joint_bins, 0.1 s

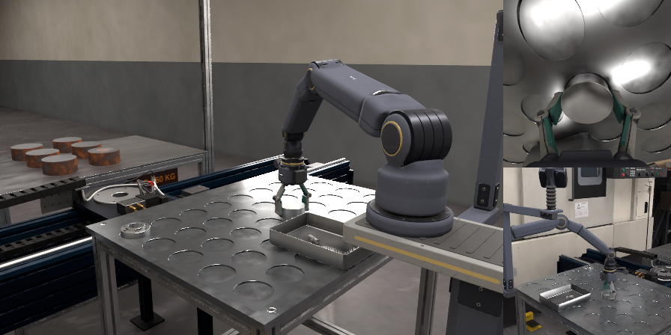R joints 29 72 -7 57 8 52 -14, 586 -300 14, 0 0 -100, -38 -93 0, 75. Camera -172 654 456, 67 -70 -25, -72 -69 -1

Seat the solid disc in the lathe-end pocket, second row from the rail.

128 124 128 129 128 131 128 175
